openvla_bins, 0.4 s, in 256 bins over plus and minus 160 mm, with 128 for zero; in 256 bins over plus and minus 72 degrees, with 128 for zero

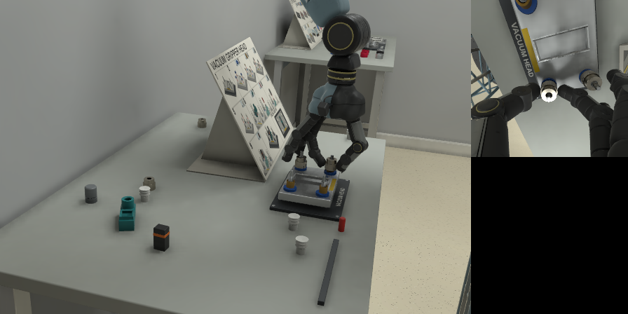R 215 7 1200, -5 94 35, -84 -23 50, 26, tips 0 -26 175, 30 95 176, 0 23 178, -30 94 176. Base. Camera 488, 5 -93 -35

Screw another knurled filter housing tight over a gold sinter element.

128 128 127 132 57 101 41 128 128 128 128 128 128 128 128 128 128 128 128 128 128 128
